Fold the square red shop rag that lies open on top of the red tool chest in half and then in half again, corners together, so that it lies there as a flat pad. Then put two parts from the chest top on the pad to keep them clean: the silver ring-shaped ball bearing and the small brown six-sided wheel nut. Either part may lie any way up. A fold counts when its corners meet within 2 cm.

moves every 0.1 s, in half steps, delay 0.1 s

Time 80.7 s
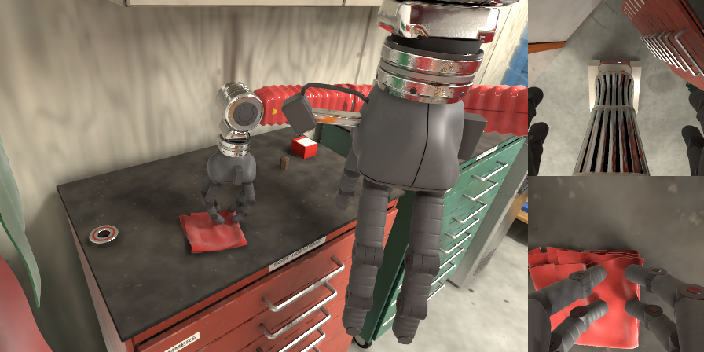C532 R490616393492600498595509529016t519484647i518516647m482516647r482484646e574557417 L529555307500600500514500599126t518574647i518426647m482426647r482574647e544479228

R497506499501500496500t500497500i500504500r500497500
R495502498501500491500t500499500i500503500r500498500
R495502498502500493500t500496500i500507500m500505500r500496500
R495502498t500498500i500505501m500504500r500498500
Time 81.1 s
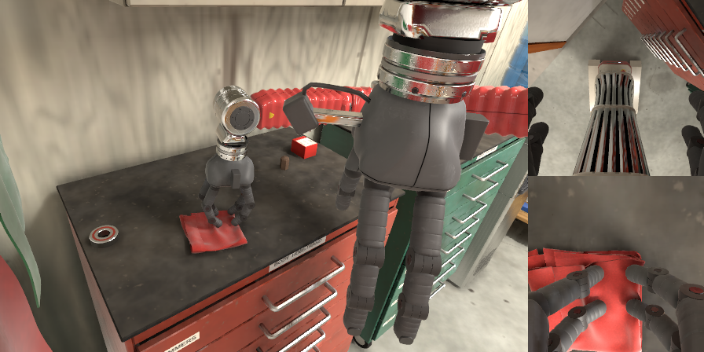C532 R489617393494600498595506529020t519482647i518517646m482517647r482482646e572557415 L529555307500600500514500599126t518574647i518426647m482426647r482574647e544479228

R497500499501500497500t500495500i500509501m500507500r500495500
R497500499t500497500i500507501m500505500r500498500
R495500498t500492500i500510501m500508500r500495500
R495500498t500493501r500498501
